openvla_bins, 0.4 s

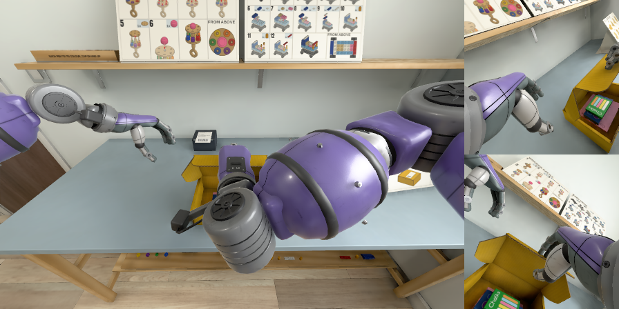R -7 38 397, 0 27 96, 0 -96 27, 35, tips 15 25 124, 21 74 125, 4 75 125, -12 72 122. L -206 -17 456, 31 75 59, -41 66 -63, 62, tips 15 -8 125, 21 -85 125, 4 -86 125, -13 -86 122. Base. Head 0 36. Camera 475, 0 -81 -58

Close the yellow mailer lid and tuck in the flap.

128 134 129 116 128 128 114 128 126 128 127 130 128 128 129 129 127 131 128 128 128 128 128 128 128 166 128 128 128 128 128 128 128 128 128 128 128 128 128 128 128 128 128
